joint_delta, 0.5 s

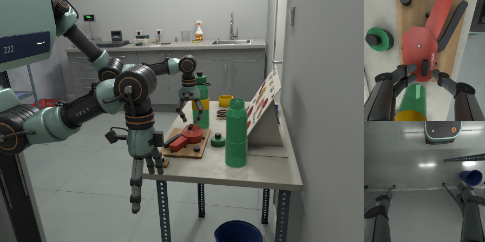R joints 27 0 88 0 -115 -90, 544 -237 163, 0 0 -100, 0 100 0, 126, tips 0 -75 146, 12 74 147, -12 74 147. L joints 23 21 75 20 -99 -6, 531 392 88, 0 -1 -100, -100 1 0, 30, tips 0 24 146, 12 -23 147, -12 -22 147. Torso joints 835. Base. Camera 755 -786 536, -20 91 -36, 98 20 -5

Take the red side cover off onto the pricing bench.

L494493487486522480494t500497500i500503500m500502500
